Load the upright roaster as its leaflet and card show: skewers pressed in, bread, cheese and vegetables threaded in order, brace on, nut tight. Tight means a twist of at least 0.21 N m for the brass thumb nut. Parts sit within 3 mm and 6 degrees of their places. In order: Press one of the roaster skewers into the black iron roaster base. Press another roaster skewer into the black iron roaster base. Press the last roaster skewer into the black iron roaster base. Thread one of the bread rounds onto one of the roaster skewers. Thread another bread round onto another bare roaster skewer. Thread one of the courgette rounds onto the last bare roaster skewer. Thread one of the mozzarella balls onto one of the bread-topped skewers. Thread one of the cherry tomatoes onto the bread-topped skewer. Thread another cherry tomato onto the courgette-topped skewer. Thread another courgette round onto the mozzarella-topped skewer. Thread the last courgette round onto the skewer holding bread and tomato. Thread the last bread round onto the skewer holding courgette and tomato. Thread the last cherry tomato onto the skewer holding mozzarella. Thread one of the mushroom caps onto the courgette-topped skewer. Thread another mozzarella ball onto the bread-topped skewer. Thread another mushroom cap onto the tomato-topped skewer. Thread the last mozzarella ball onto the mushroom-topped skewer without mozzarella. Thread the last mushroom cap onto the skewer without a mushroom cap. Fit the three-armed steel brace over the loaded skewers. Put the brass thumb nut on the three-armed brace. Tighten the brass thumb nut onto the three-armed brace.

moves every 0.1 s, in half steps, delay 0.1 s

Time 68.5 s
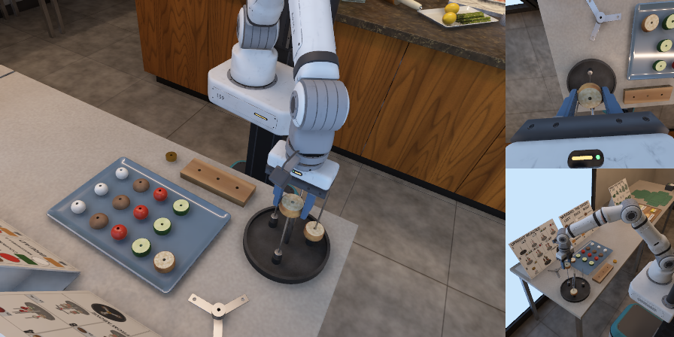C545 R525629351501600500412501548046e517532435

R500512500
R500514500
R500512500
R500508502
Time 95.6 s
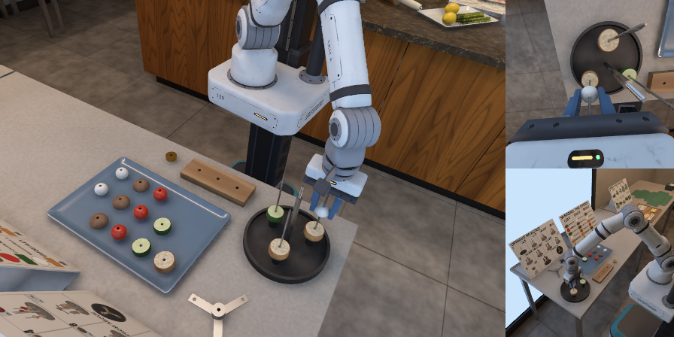C545 R547648366501600500412500548031e528533437

hold
R500500500500500500514
R500500500500500500512
hold
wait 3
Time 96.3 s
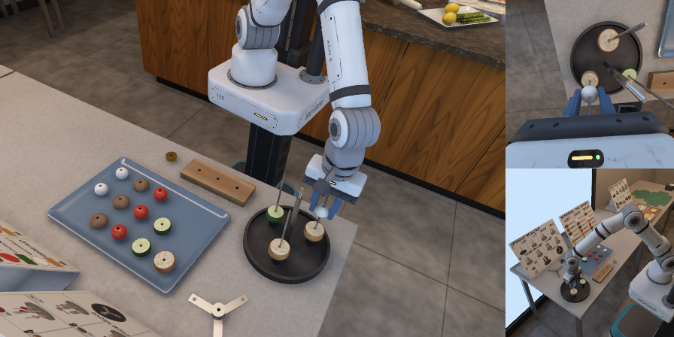C545 R547649366501600500412500548041e528533436

R500498500
hold
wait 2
R500492500
R502482502
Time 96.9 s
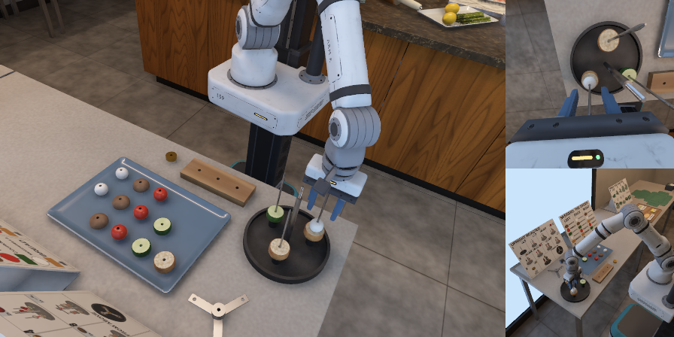C545 R547648366501600500412500548043e528532437

R502468502
R500456502
R498444500
R496434499
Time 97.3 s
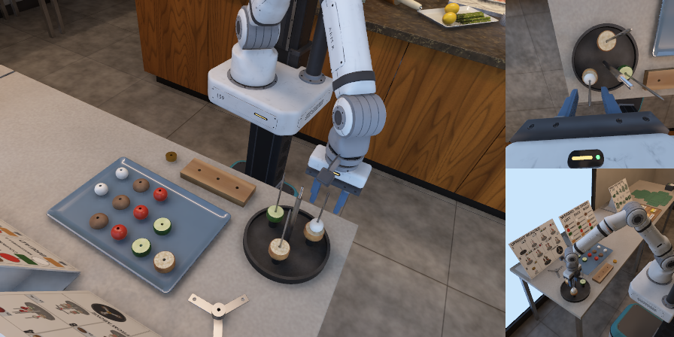C545 R547641366501600500412501548043e527530439

R488420497
R474414497500500500504
R444436497
R413470499
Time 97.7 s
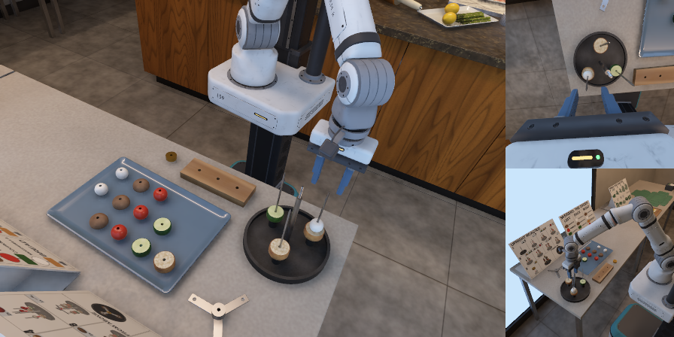C545 R544625366501600500412501548043e524525445

R397494499
R395502501
R397504503
R397506503
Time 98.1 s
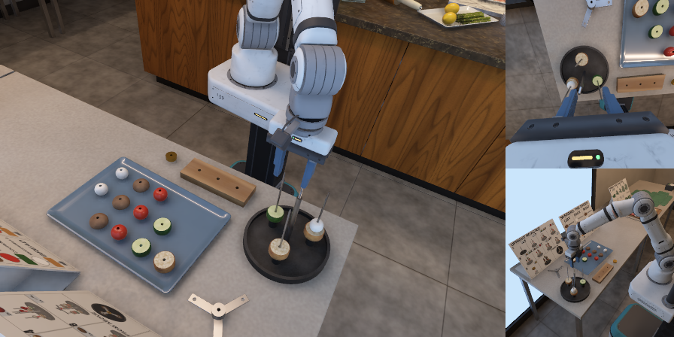C545 R520624366501600500412501548047e514522448

R399504501
R401504500
R400510497
R398522495
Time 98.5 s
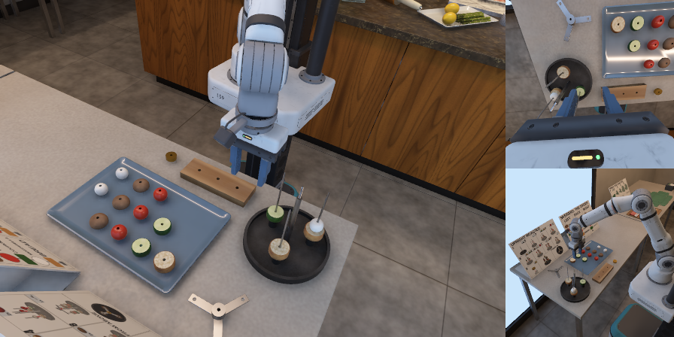C545 R500625365501600500412501548047e506523447

R400536495
R404546498
R409550499
R413550499
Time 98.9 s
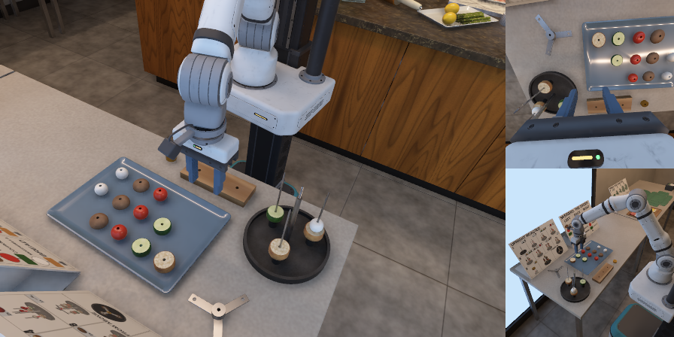C545 R482632364501600500412501548047e499526443

R415554501
R415560503
R415564501
R415562499
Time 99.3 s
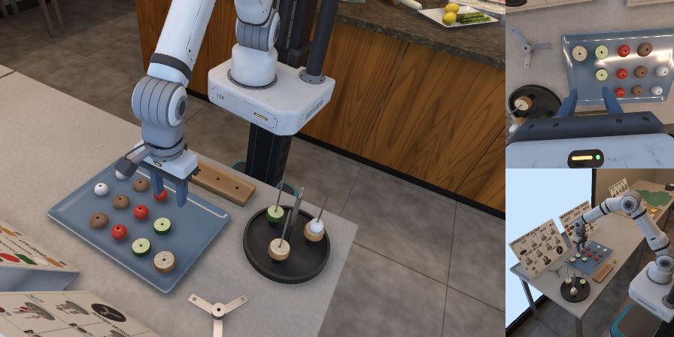C545 R464644364501600500412501548047e489532438

R416558497
R418556498
R418558498
R421562500
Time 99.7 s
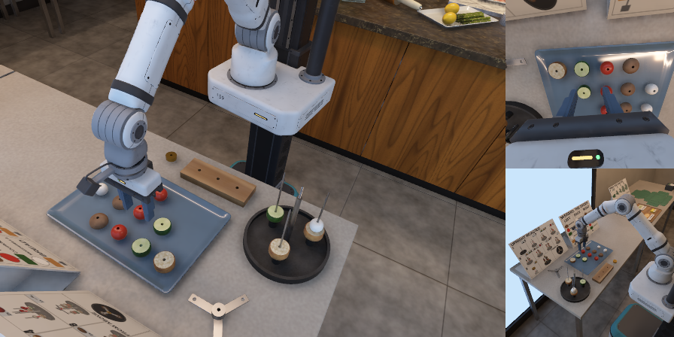C545 R445658363501600500412501548047e476544431

R437564500
R458564499
R478558497
R492550497
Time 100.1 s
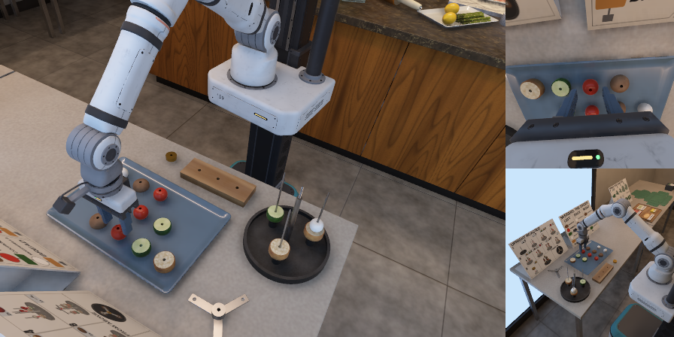C545 R435670363501600500412501548047e470552428

R500534498
R504522502
R504512502
R502504502
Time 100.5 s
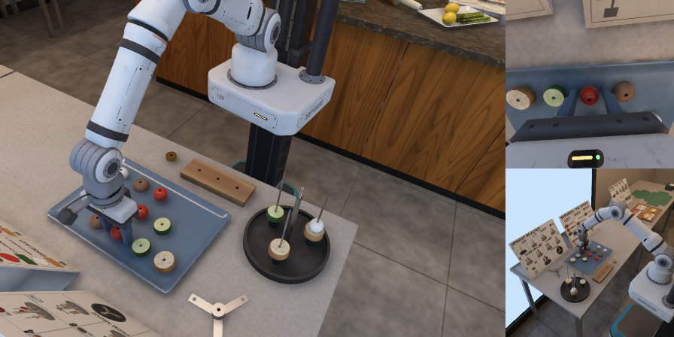C545 R435677363501600500412501548047e468557425

hold
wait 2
R500500500500500500496
hold
hold
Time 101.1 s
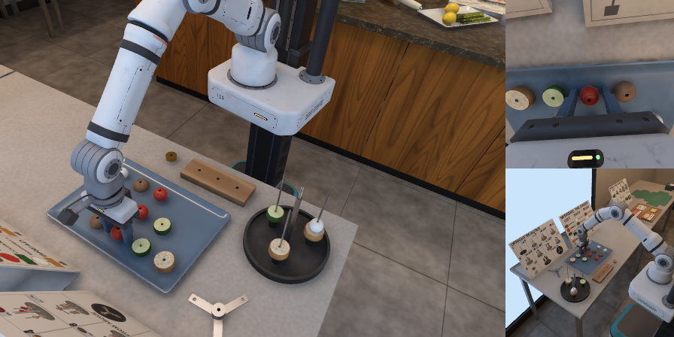C545 R435677363501600500412501548045e468557425

R500500500500500500496
R500500500500500500496
R500498500500500500496
R500498500500500500496
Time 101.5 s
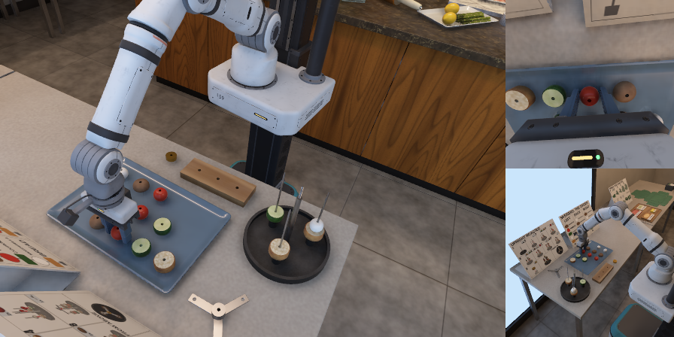C545 R435677363501600500412501548037e468557425

R500498500500500500496
R500500502500500500496
hold
hold
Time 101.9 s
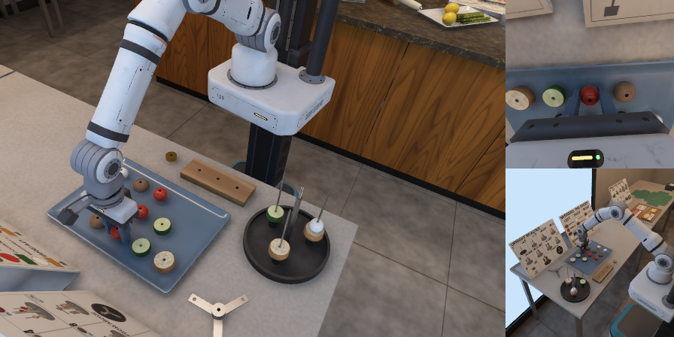C545 R435677363501600500412501548034e468557425

R502500500500500500496
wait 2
R500500500
hold
R500492500
R500482500
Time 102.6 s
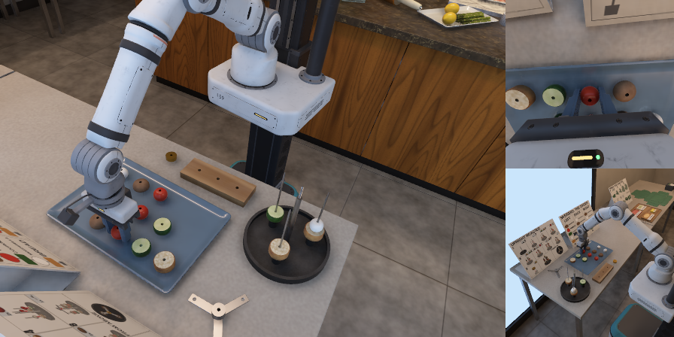C545 R435677363501600500412501548034e468557425

R500468500
R502456500
R508438499
R520426501
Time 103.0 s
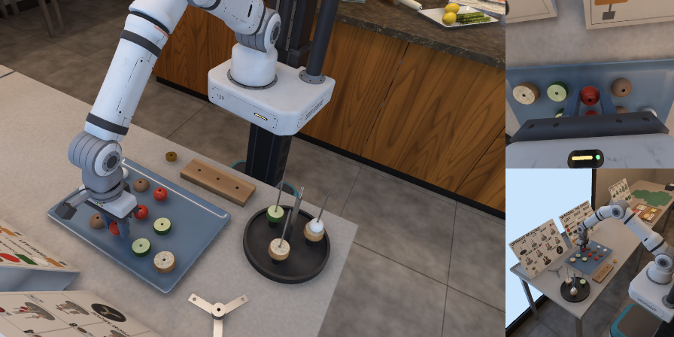C545 R435671363501600500412501548034e469554427

R543422495
R566426492
R580430488
R586434489
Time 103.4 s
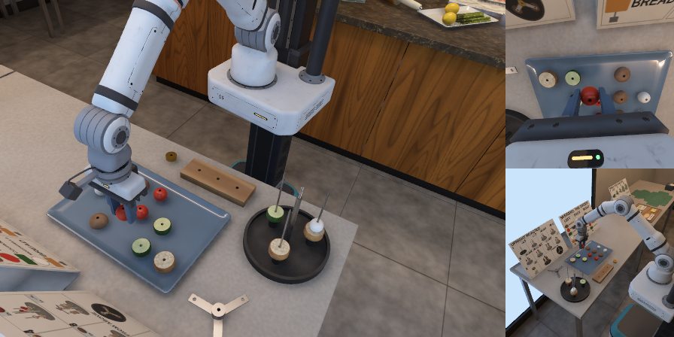C545 R443656362500600500412500548034e476544431

R586438489
R588440487
R588440487
R588440489
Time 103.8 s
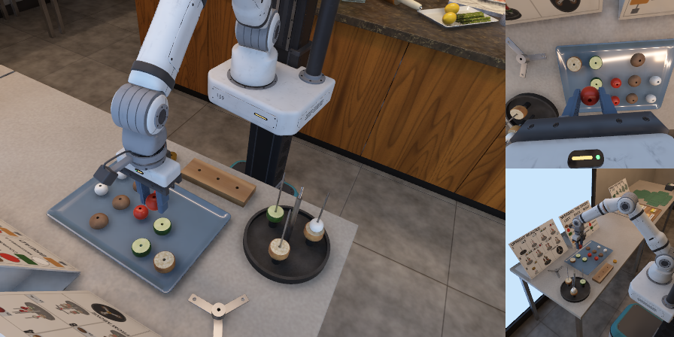C545 R463641360500600500412500548034e489534436

R586442489
R584442491
R586448489
R592458490
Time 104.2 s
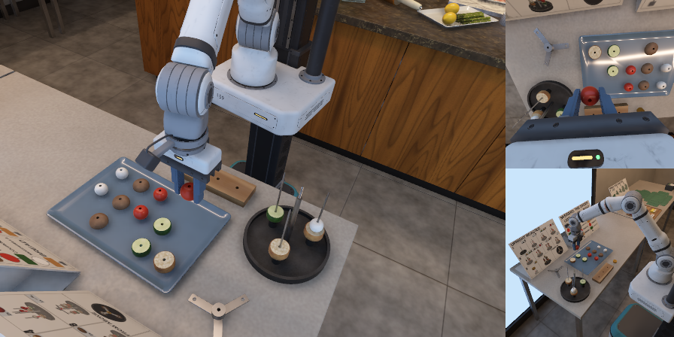C545 R479631358500600500412500548034e496530439

R599476486
R603492485
R603504483
R601508485
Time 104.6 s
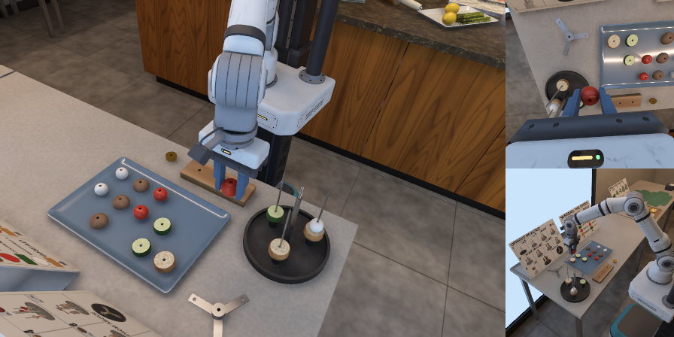C545 R502625355500600500412500548034e507528439

R591508485
R578506488
R564502490
R551504492
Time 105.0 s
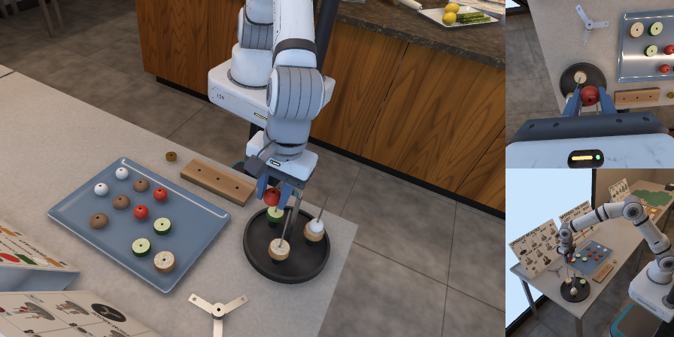C545 R519627353500600500412500548034e515530437

R533508496
R516512498
R506508501
hold
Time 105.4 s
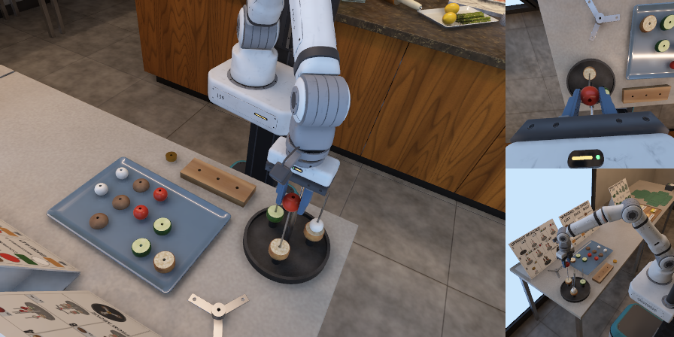C545 R525628352501600500412500548034e517531436

hold
hold
hold
R500502500
R500504500
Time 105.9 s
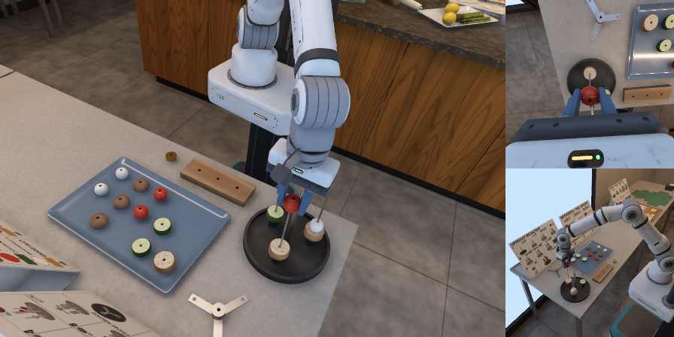C545 R526629352501600500412501548034e517531436

R500506500
R502508500
R500510500
R500512500
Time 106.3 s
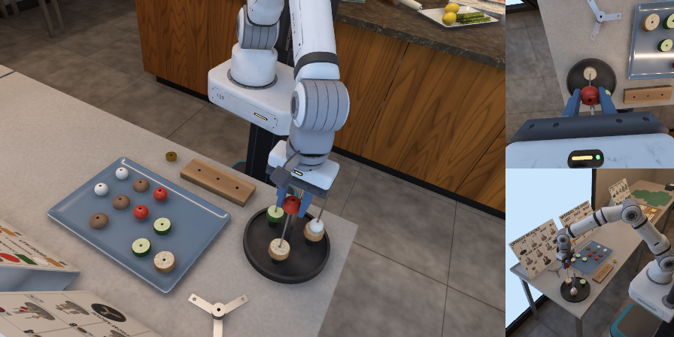C545 R526630352501600500412501548034e517532436

R498512500
R500510500
R500508500
hold
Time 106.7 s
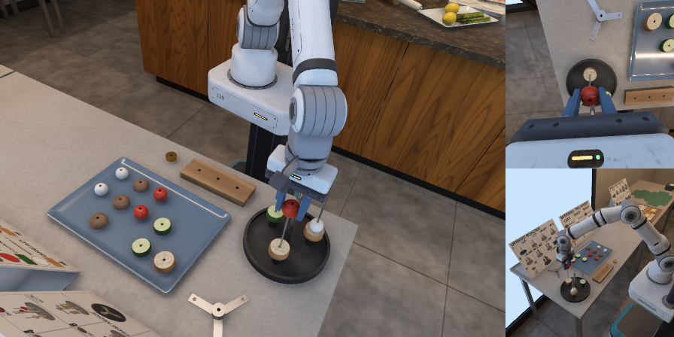C545 R526633352501600500412501548034e517533435

R500502500
hold
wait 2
R500504502
R500510502
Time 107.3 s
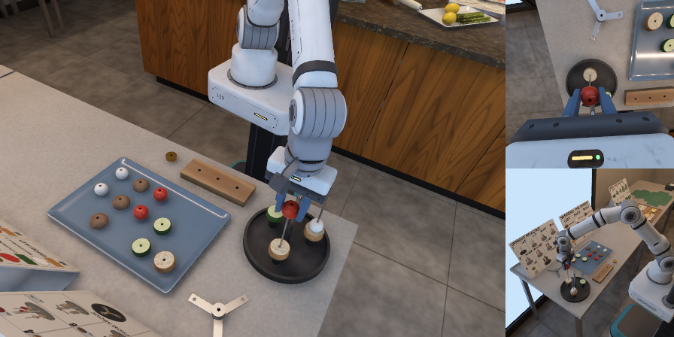C545 R526633352501600500412501548034e517533434

R500518502
R500526500
R500536500
R500544502
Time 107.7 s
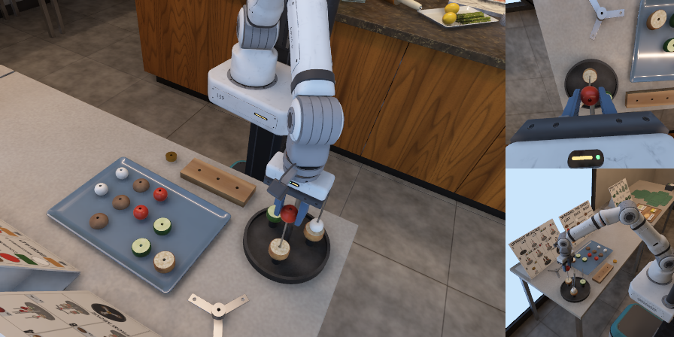C545 R526638352501600500412501548034e517534433

R500546502
R500544502
R502538500
R502532500
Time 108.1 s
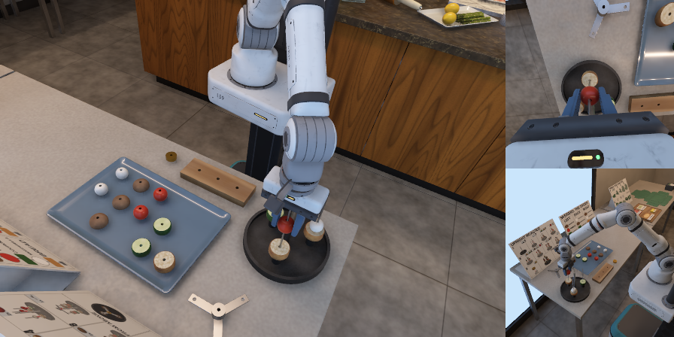C545 R526648352501600500412501548034e518538429

R502522500
R500514500
hold
R500502500
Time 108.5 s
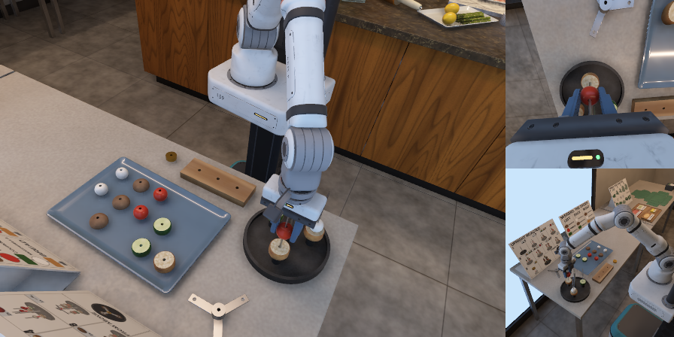C545 R526651352501600500412501548034e518539428

hold
hold
R500500500500500500514
R500500500500500500512
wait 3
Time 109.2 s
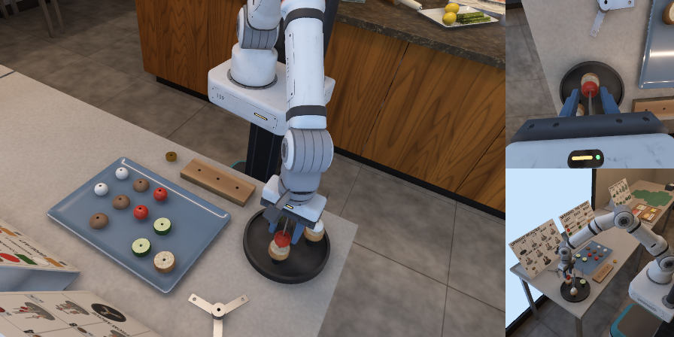C545 R526651352501600500412501548046e518540428

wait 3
R500492502
R500482502
R500468502
R500456502
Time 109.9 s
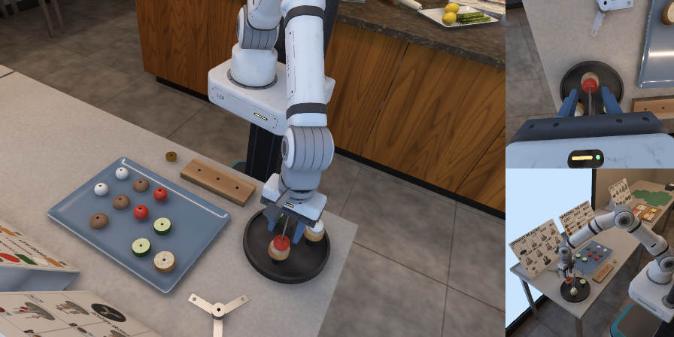C545 R526650352501600500412501548046e518539429

R500440500
R498424500
R496410499
R488406502
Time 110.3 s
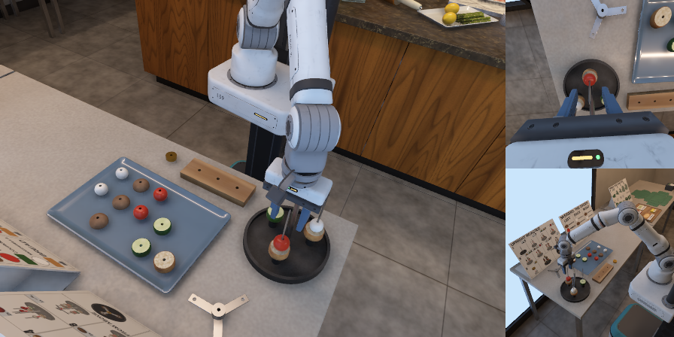C545 R525636352501600500412501548046e517532435

R458430515
R426462527
R405490534
R403502534
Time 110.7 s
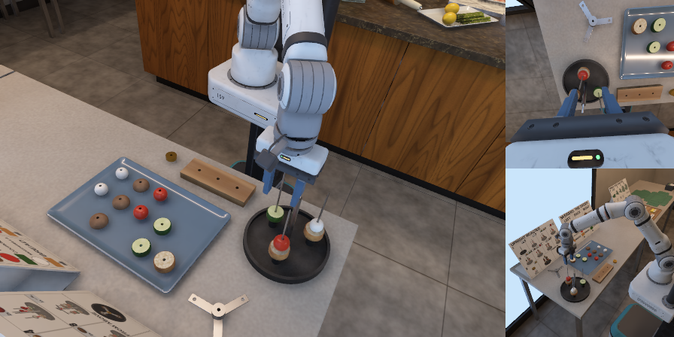C545 R515623356501600500412501548046e511527441

R407508533
R407514533
R407524531
R410538527
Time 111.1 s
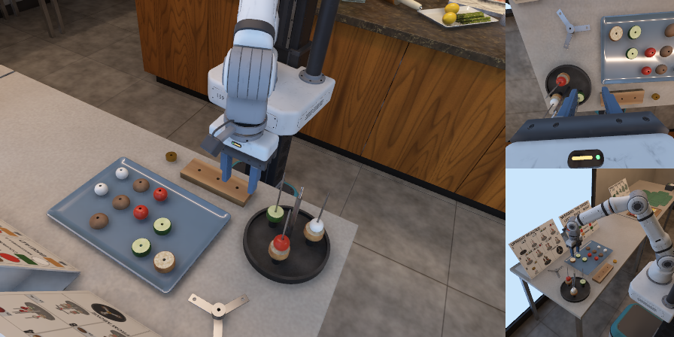C545 R495626362501600500412501548046e503524445

R418550524
R424556525
R426558529
R425560533
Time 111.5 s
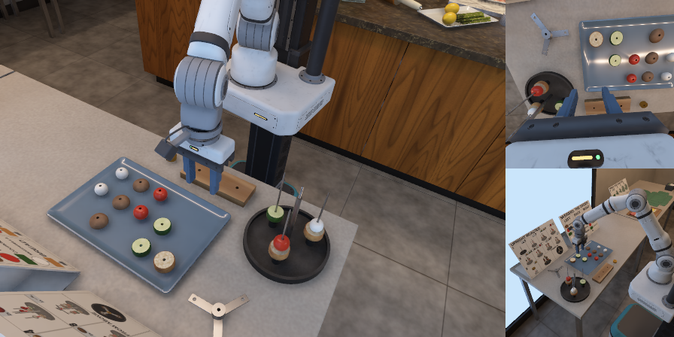C545 R480635367501600500412501548046e497526443

R423562533
R424562529
R424562525
R427562521
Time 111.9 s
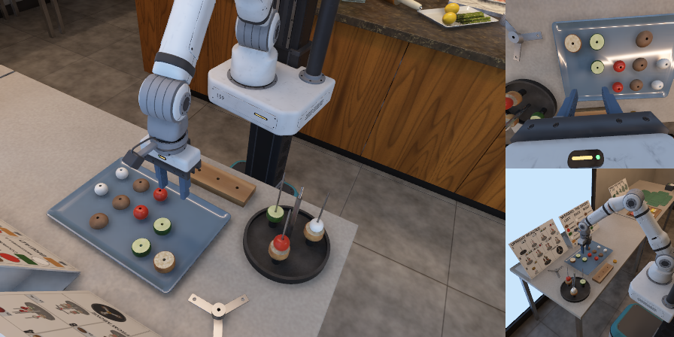C545 R463649373501600500412501548046e486532440

R427566521
R430568523
R445570519
R462568511
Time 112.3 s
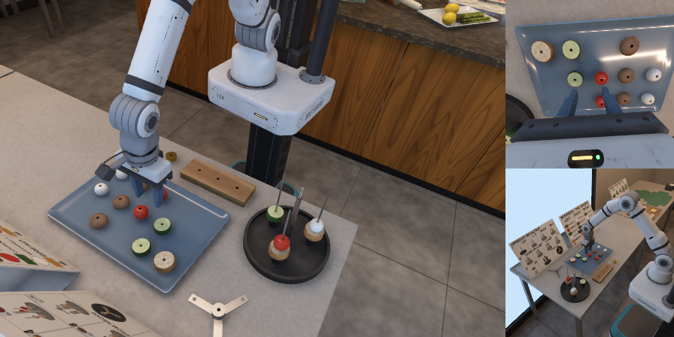C545 R448663378501600500412501548046e476539435

R481558504
R490546503
R498532502
R500524502
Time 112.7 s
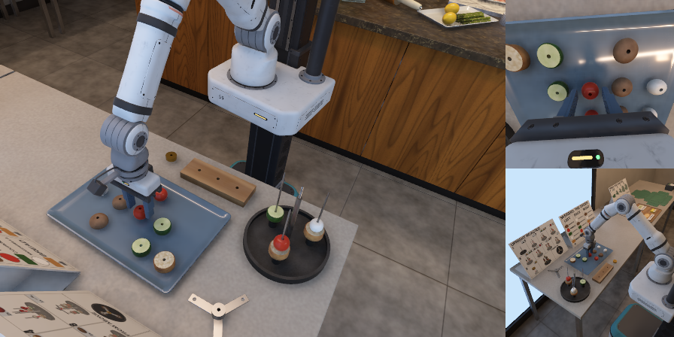C545 R444674379501600500412501548046e472546432

R502512500
hold
hold
hold
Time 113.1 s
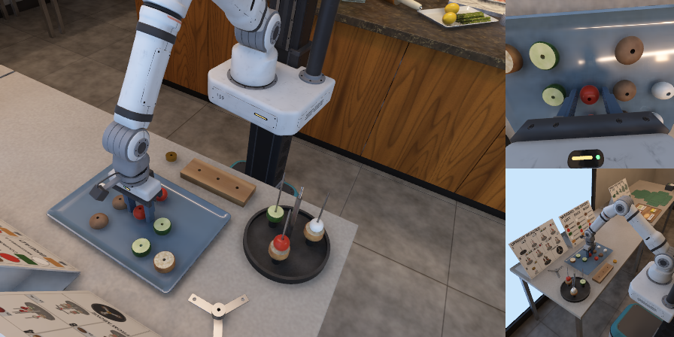C545 R444677379501600500412501548046e472546431

hold
R500498500500500500496
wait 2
R500500500500500500496
hold
R500500500500500500496
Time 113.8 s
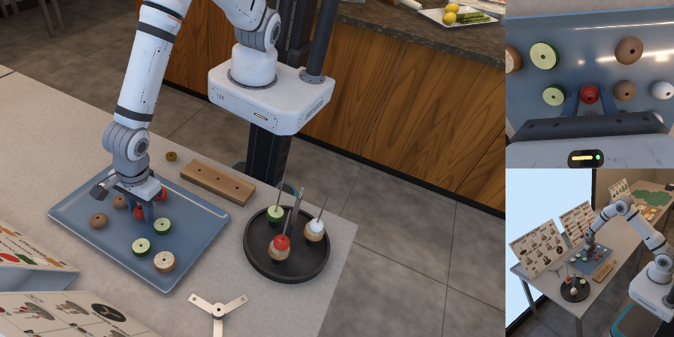C545 R444676379501600500412501548038e472546431

hold
R500500500500500500496
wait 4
R500492502
R500482502
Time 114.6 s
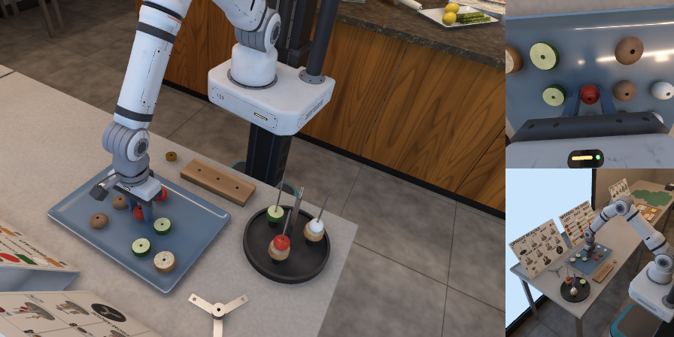C545 R444676379501600500412501548034e472546431

R500468502
R502454502
R508438501
R522428501
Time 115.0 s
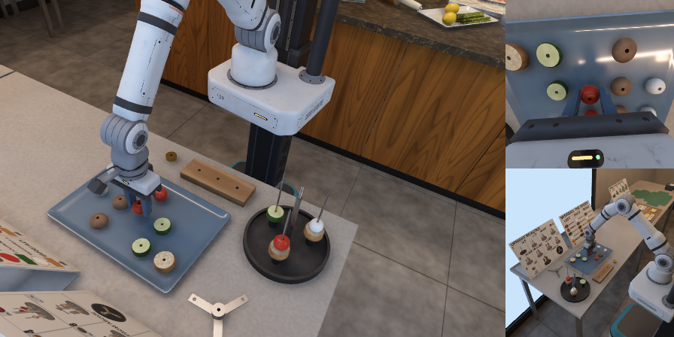C545 R444669379501600500412501548034e474541435

R547426498
R569432495
R581438494
R585444497
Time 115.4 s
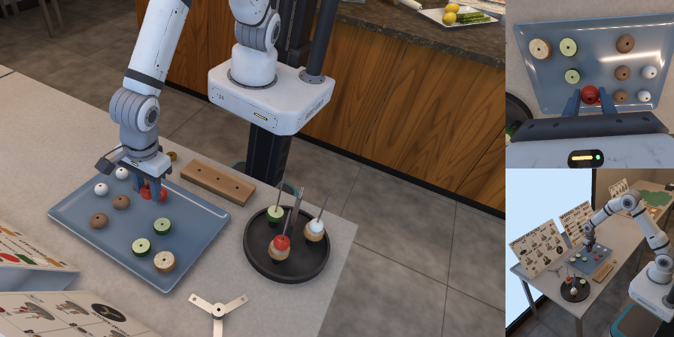C545 R455655378500600500412500548034e484531441

R587446501
R587444501
R587440501
R587440501
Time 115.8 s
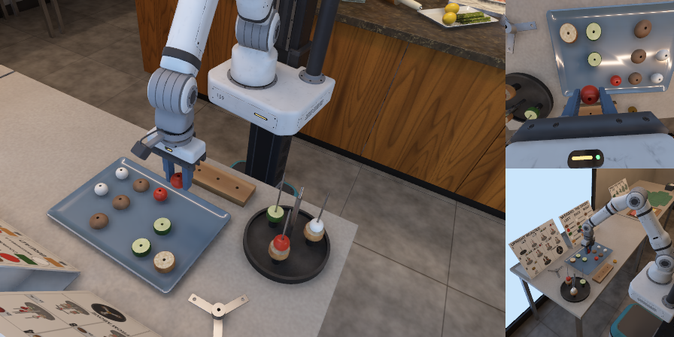C545 R473643378500600500412500548034e495524448

R587440499
R587440497
R589442495
R593450496
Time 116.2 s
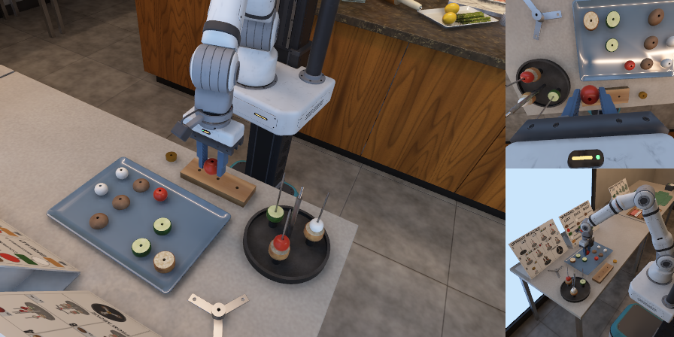C545 R488632378500600500412500548034e501519453

R599466496
R603482497
R595496498
R583504498
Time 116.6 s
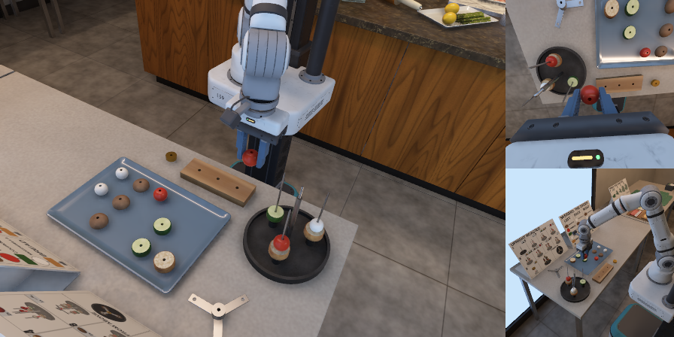C545 R509625378500600500412500548034e509517457

R567508498
R553508499
R532512500
R514516500
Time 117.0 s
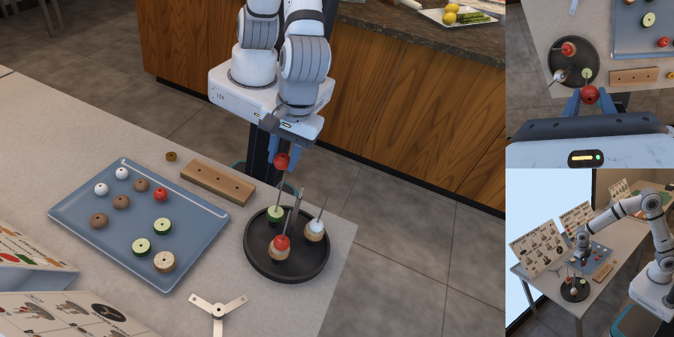C545 R523626378500600500412500548034e515518456

R502512498
hold
R500500500
hold
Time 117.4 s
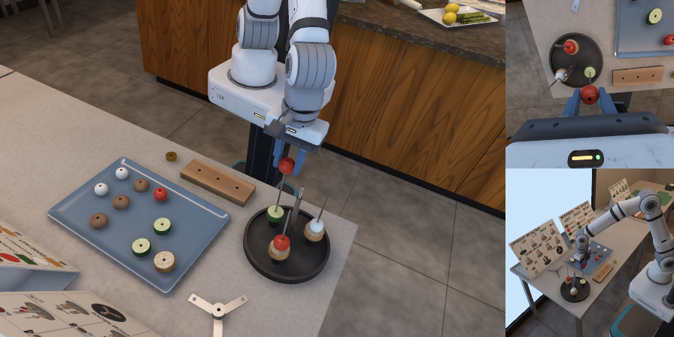C545 R525628378501600500412501548034e516518455

hold
R498502500
R498504500
R498506500
R498510500
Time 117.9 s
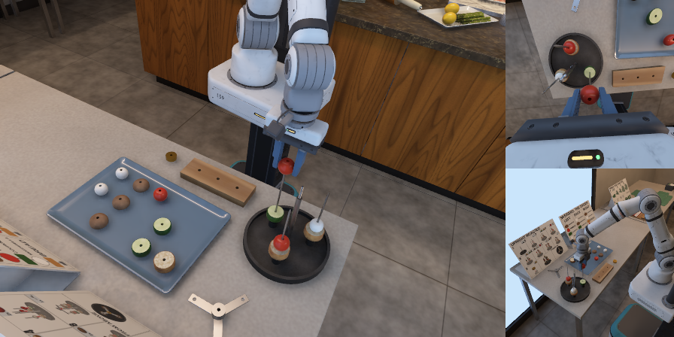C545 R525629377501600500412501548034e516519454

R498512500
R498512500
R500512498
R500510498
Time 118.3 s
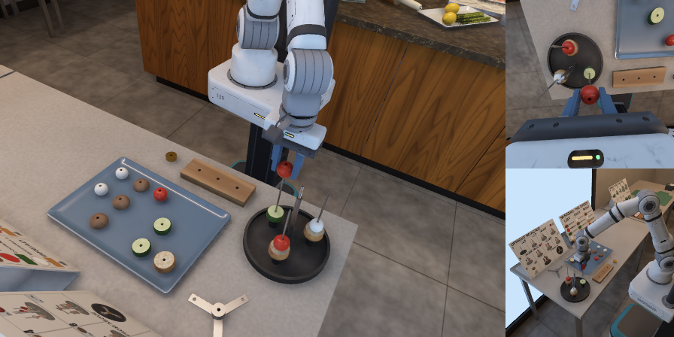C545 R525631377501600500412501548034e516519453

R502508498
R500506500
hold
hold
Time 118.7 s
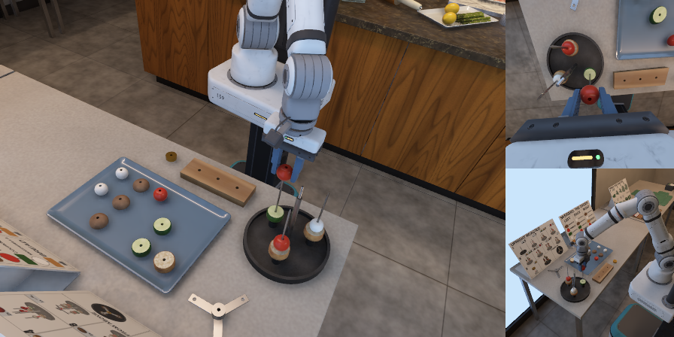C545 R525633377501600500412500548034e516520452

hold
R502506500
R502514500
R500524500
R500530498
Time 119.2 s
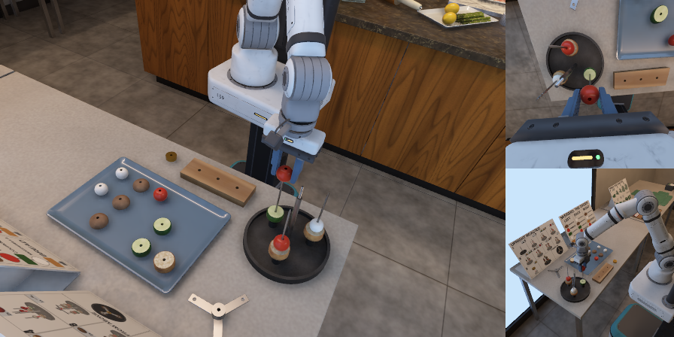C545 R525635377501600500412500548034e516521450

R500540500
R502548500
R500544500
R500536498
